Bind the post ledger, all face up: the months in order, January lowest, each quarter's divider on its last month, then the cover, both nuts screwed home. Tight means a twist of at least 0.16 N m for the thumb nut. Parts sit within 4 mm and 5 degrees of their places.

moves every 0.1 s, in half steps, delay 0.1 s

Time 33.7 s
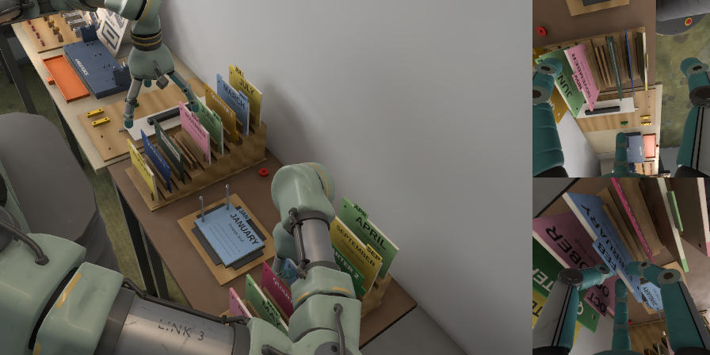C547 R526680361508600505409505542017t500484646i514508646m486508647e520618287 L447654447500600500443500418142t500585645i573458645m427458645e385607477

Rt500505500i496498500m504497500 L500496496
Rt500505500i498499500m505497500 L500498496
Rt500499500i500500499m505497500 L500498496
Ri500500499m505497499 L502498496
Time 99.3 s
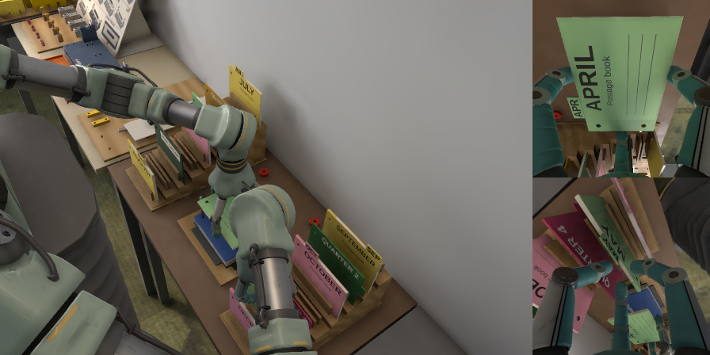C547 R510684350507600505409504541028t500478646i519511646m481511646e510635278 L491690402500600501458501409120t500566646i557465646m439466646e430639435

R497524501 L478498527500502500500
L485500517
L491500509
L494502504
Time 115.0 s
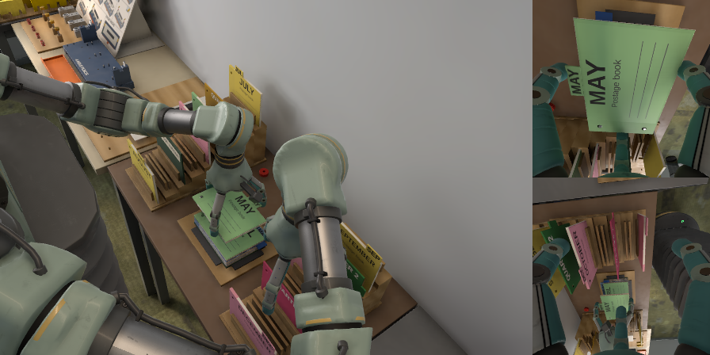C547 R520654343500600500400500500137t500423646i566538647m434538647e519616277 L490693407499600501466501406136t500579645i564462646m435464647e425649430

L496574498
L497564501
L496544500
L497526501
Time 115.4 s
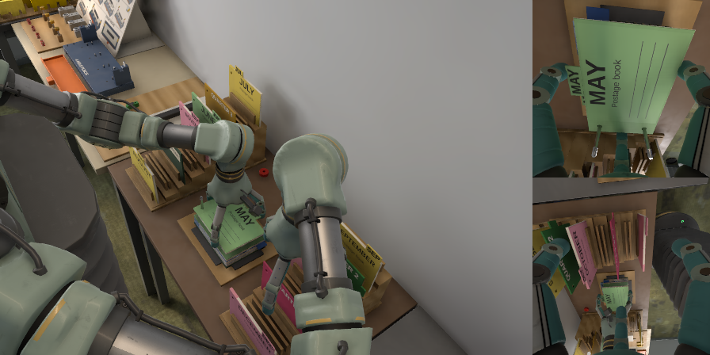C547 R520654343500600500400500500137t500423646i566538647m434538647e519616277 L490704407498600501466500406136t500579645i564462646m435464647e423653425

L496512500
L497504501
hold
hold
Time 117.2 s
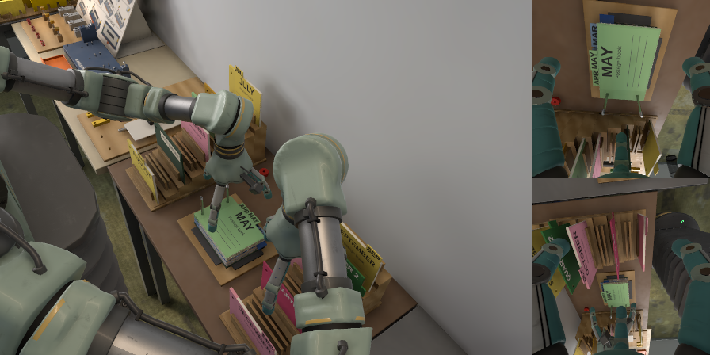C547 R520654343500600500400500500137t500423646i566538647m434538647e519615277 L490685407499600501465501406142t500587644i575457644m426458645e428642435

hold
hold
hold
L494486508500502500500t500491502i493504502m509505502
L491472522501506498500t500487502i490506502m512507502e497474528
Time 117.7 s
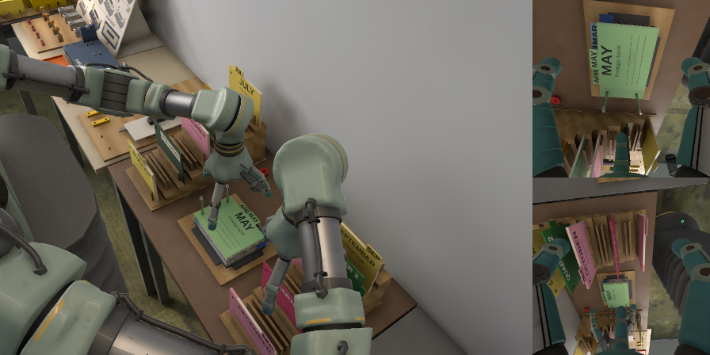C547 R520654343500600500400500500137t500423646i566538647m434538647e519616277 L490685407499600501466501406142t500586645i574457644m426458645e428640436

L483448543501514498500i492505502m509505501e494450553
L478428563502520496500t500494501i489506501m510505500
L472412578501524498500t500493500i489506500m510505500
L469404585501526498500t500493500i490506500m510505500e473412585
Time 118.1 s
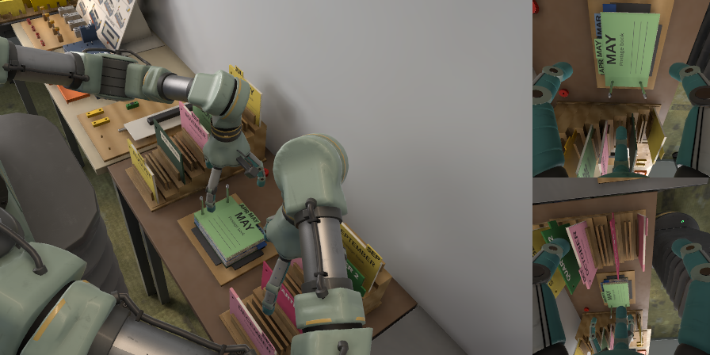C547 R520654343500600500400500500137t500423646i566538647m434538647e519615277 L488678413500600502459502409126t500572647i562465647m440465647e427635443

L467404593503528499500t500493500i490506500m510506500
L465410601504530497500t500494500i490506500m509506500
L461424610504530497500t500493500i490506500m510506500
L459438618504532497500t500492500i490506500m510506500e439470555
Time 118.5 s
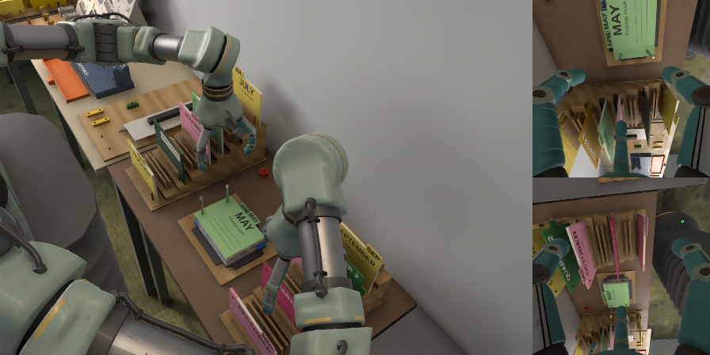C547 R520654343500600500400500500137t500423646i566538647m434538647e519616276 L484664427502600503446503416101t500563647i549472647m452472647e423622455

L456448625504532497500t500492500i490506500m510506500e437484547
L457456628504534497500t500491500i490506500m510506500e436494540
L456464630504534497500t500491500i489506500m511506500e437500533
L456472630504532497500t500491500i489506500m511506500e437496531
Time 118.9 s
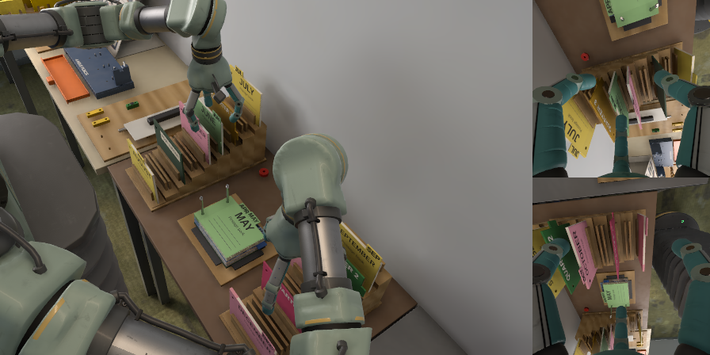C547 R520654343500600500400500500137t500423646i566538647m434538647e519616276 L479657444504600504434506425079t500554647i539478647m462478647e413618464

L457490626504530497500t500489500i489506500m511506500e440502526
L458508620504526497500t500488500i489506500m511506500e446512518
L464530600503522499500t500488500i490506500m507504500e458534504
L472544580503516499500t500487500i495503500m505503500
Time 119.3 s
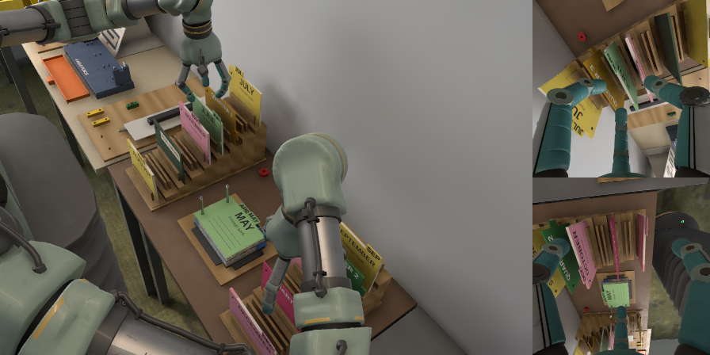C547 R520654343500600500400500500137t500423646i566538647m434538647e519616276 L472655465506600504422508438048t500539647i525486647m476486647e403618469

L481546551t500487500i496502500m504502500
L489540526501506498500t500495499i498501499m503502499
L493526510t500493497i489506495m511507495
Lt500496500i499501500m501500500
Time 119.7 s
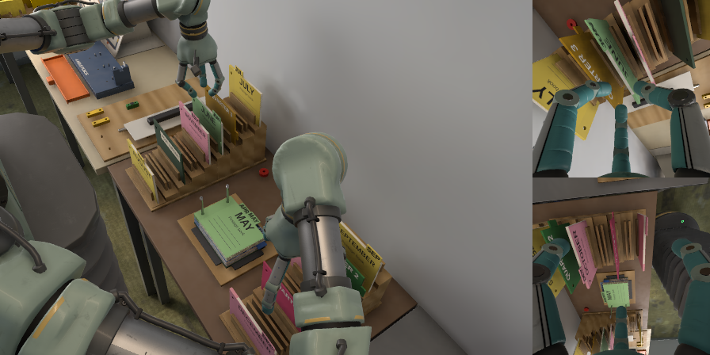C547 R520654344500600500400500500137t500423646i566538647m434538647e519616276 L470662474507600504419508442032t500527647i520489646m481489647e398624468

Lt500493498i494504497m507504497
Lt500487495i486508493m514508492
Lt500500501i503498502m496498502
Lm492495504
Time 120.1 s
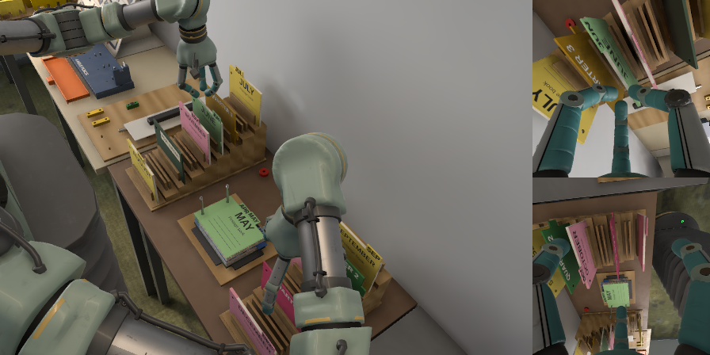C547 R520654343500600500400500500137t500423646i566538647m434538647e519616276 L469663474507600504418509443007t500516643i509495641m492495641e398626467

L498498499
L499510497502500501500t500502501
L501524498i502499500m498499500
L499540497
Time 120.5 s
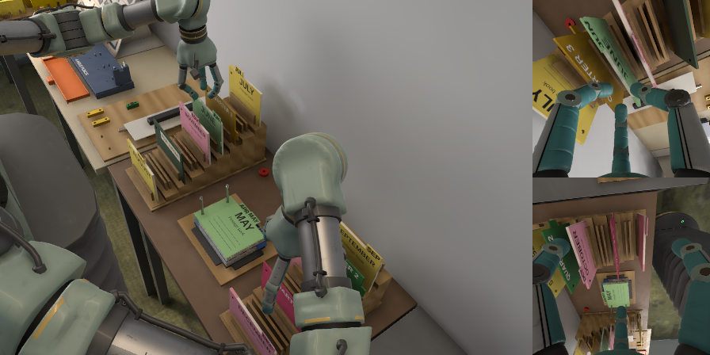C547 R520654343500600500400500500137t500423646i566538647m434538647e519616276 L469663474507600505418509443027t500522647i518490647m482489647e398626467

L498548499
L498546499
L498536499
L498522499
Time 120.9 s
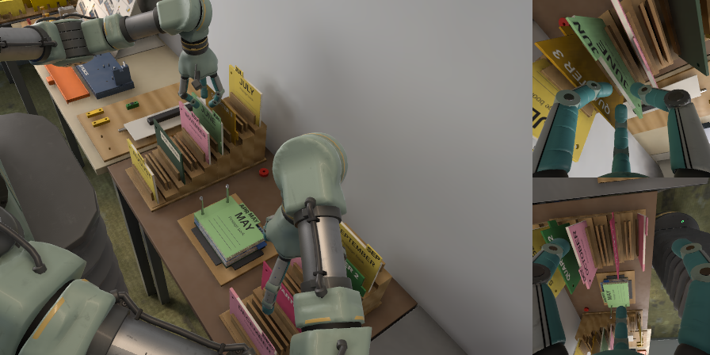C547 R520654343500600500400500500137t500423646i566538647m434538647e519616276 L470671474507600505418508443028t500522647i519489646m481489646e398630465

hold
hold
hold
hold
Lt500495500i496502500m504502500
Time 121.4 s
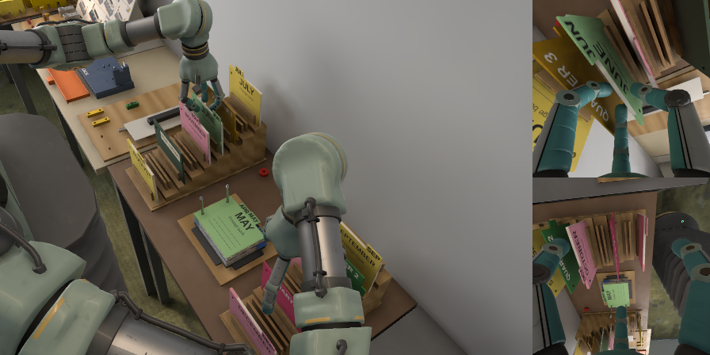C547 R520654343500600500400500500137t500423646i566538647m434538647e519616276 L470673474507600505418509443028t500522647i519489646m481489646e397632464

R497498501
R496498503 Lt500495500i496502500m504503500
Lt500495500i496502500m504503500
R496496504 Lt500495500i496502500m504503500
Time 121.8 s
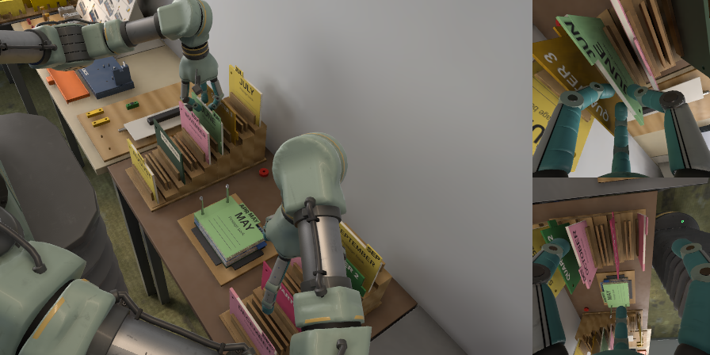C547 R520654344500600500400500500137t500423646i566538647m434538647e519616277 L470673474507600505418509443020t500517647i516491647m484491647e397632464

Lt500495500i496502500m504502500
Lt500495500i496503500m504502500
R495498502 Lt500500499i496503500m505503500
R495498502 Li495503500m505503500
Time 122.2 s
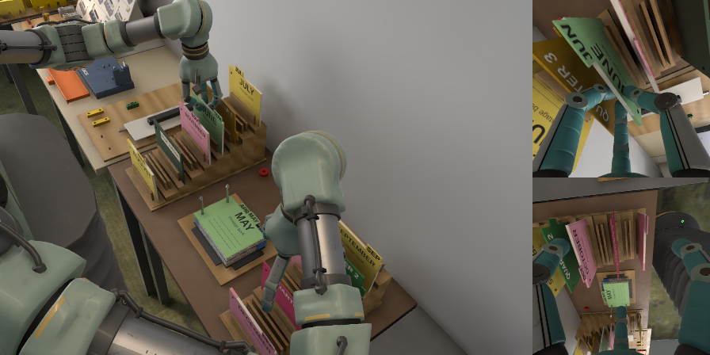C547 R520654344500600500400500500137t500423646i566538647m434538647e519615277 L470673474507600505418509443010t500512647i512493647m488493647e397632464

R494498504 Li494504499m505504499
Lt500499500i494504499m506504499
R496496504 Lt500495498i494504496m506504496
L496496498t500485492i483510487m518511487
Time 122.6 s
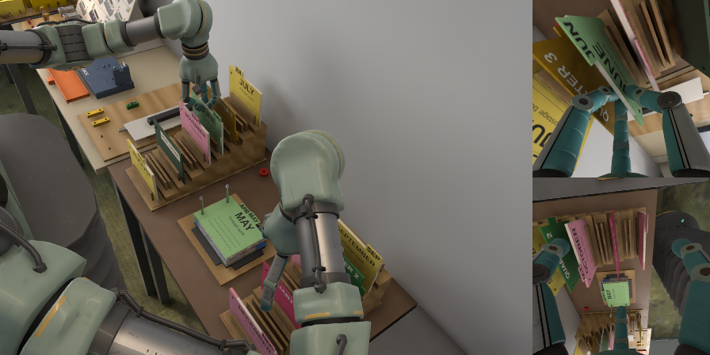C547 R519654345500600500400500500137t500423646i566538647m434538647e519616278 L470673474507600505418509443005t500515647i507495647m493496647e397632464

R495496506503498499500 L496490498t500476485i473516476m527516476
R487496513506492496500 L496474498t500474484i471517473m529517473e508492502
R477494524513482491500 L499452497
R460490545522468482500 L505418489
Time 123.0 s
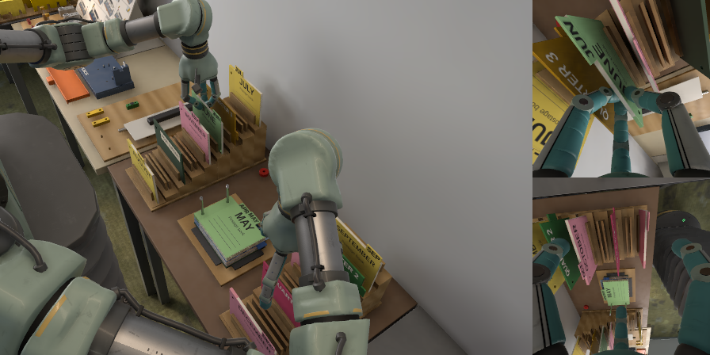C547 R519654346501600501400501499137t500423646i566538647m434538647e519616278 L470673474507600505418508443001t500512646i505496645m495496645e397632464

R447488563530456475500 L512388479
R437486578537446471500e478576549 L524364461498498499500
R430484586540442469500e470592556 L534354441497496501500
R428484591541440467500 L539370417490486502500
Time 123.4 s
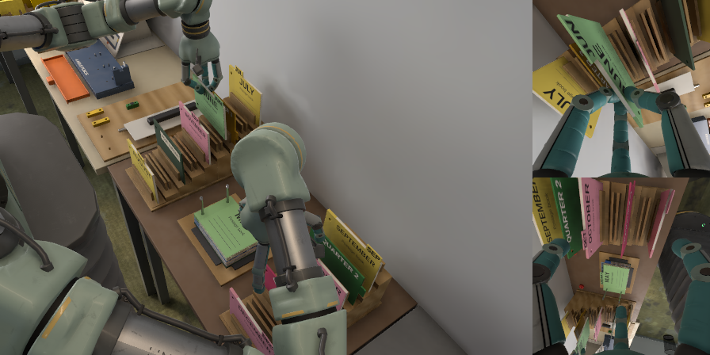C547 R513653354510598514403512481137t500423646i566538647m434538647e518622282 L471659472507600505418509443000t500512646i505496645m495496645e400622468

R426484595544440466500e454600566 L541396395481476502500
R425486597544440466500 L536436377470460503500
R422484598544438466500 L529470369461448503500e546476485
R422484598543438468500 L520500378455440505500
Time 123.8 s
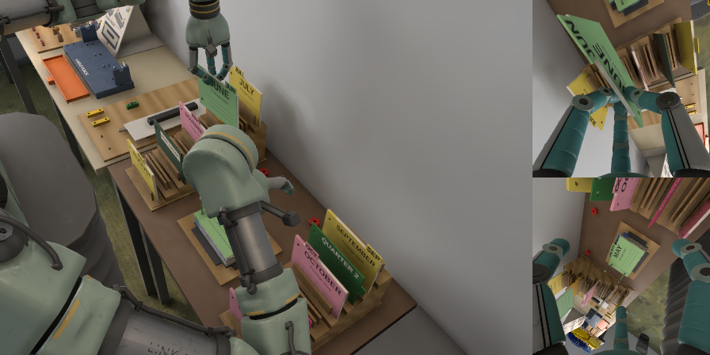C547 R501650371518589543420538454137t500423646i566538647m434538647e512637292 L478641455506600497427502432000t500512646i505496645m495496645e408606470

R424484599541440467500 L510518394451436505500
R428488600541440467500e354634586 L502528416451434505500
R435494599541444467500e339624581 L496534431449432504500
R448508595537448469500e336608566 L492536440451432505500
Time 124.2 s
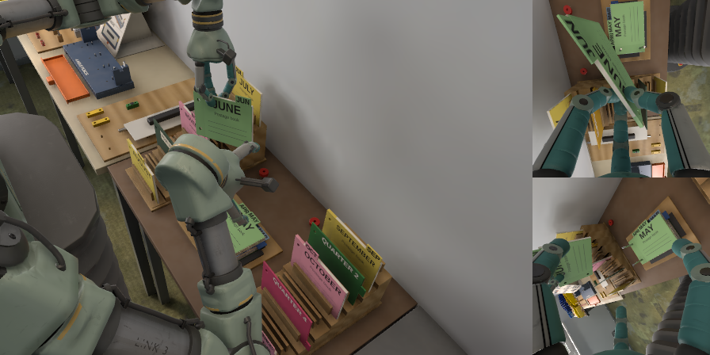C547 R490648387513574566445561443137t500423646i566538647m434538647e497655304 L480644438508596475453482414000t500512646i505496645m495496645e411608468

R464522590534456472500e352584547 L492538445452434503500
R480536586528462476500e377560533 L493536447453438504500
R492542579524468478500e404542522 L494532450459444502500
R497538564520474483500e433526514 L495524462468456502500
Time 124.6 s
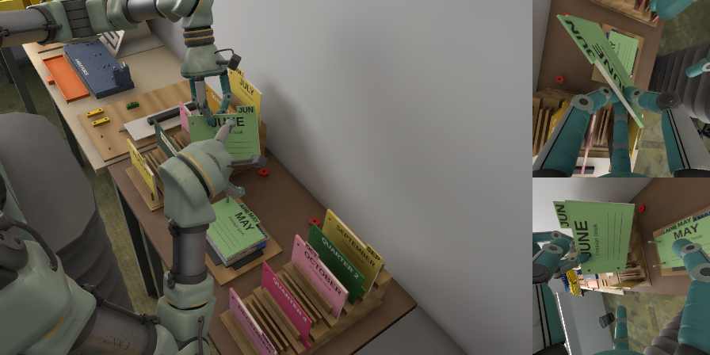C547 R484651402505561579468576444137t500423646i566538647m434538647e474670312 L480650430518588456485458410000t500512646i505496645m495496645e404618468

R501530547515480487500 L495516473478468500500
R500518527
hold
hold
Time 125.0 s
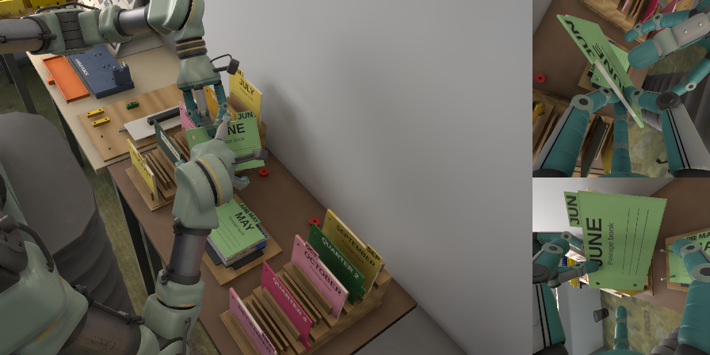C547 R484656410500554584479582447137t500423646i566538647m434538647e466673314 L479652426526582449500448415000t500512646i505496645m495496645e398625467

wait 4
L500498496
R500498496
L501498494
hold
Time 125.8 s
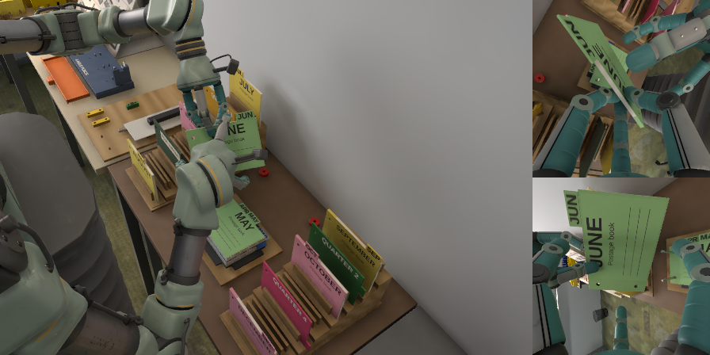C547 R484656410500554584479582447137t500423646i566538647m434538647e465673314 L480652425526582449500447415000t500512646i505496645m495496645e398625467

hold
hold
hold
R498502508499500502500
R496508518499502502500
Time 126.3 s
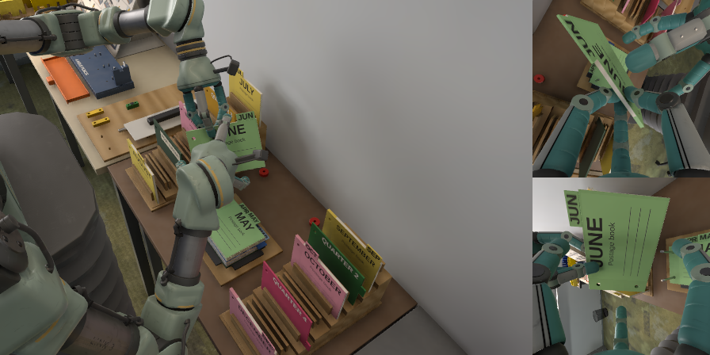C547 R484656410500554584479582447137t500423646i566538647m434538647e465673314 L480653425526582449500447415000t500512646i505496645m495496645e398625467

R496514531498502504500
R495520538
R497518534e481500529
R496514527
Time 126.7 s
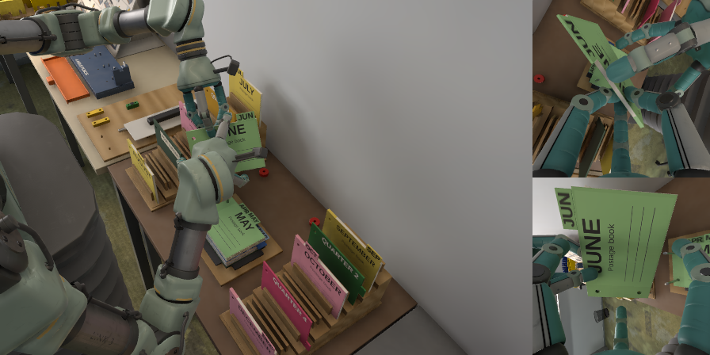C547 R484659415500555584477581447137t500423646i566538647m434538647e464673316 L480653425526582449500447415000t500512646i505496645m495496645e398625467

R497508514
hold
hold
hold
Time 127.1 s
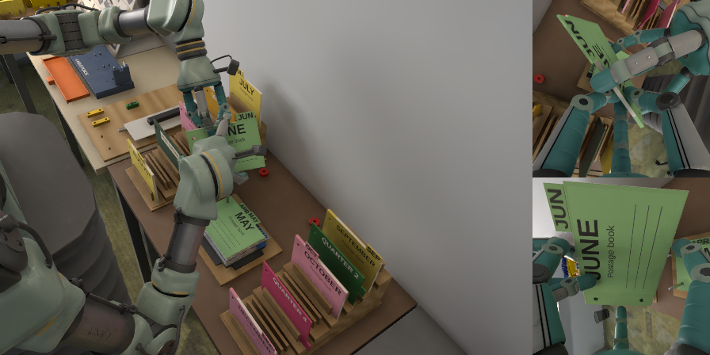C547 R484661418500555584477581447137t500423646i566538647m434538647e462674319 L480653425526582449500447415000t500512646i505496645m495496645e398625467

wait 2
Rt500505500i495497500m504498500
Rt500508501i493496501m505497500
Rt500508501i493496501
Rt500508501i493496500m505497500
Rt500507501i492496501m505497500 Li472517475
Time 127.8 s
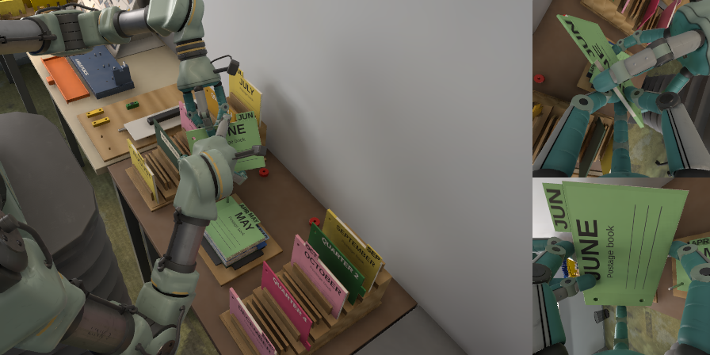C547 R484661418500555584477581447127t500429647i561535647m438536647e462674319 L480653425526582449500447415000t500512646i505496645m495496645e398625467

Rt500506500i491494501
Rt500507500i489492501
Rt500508500i489491501
Rt500510500m502499500
Rt500513501m503498500
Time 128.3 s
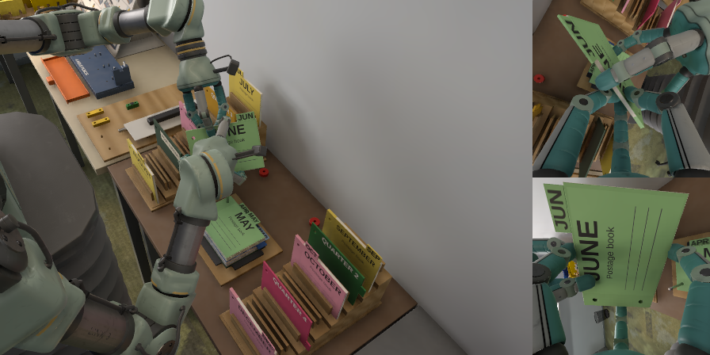C547 R484661417500555584477581447118t500434647i558535647m442533647e462674319 L480653425526582449500447415000t500512646i505496645m495496645e398625467

Rt500515501m504498500
R499498497t500518501m505498500
hold
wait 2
R499498497e536492482
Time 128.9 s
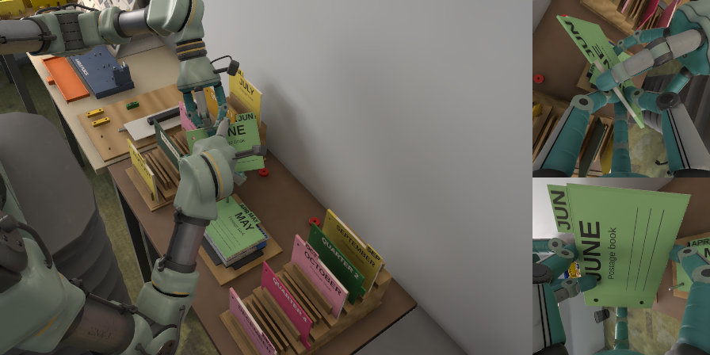C547 R484661418500555584477582447116t500437648i558537646m443534646e462674319 L480653425526582449500447415000t500512646i505496645m495496645e398625467

Re569482465
R499498497500500500500e599470449
Re609460447
Re612452451
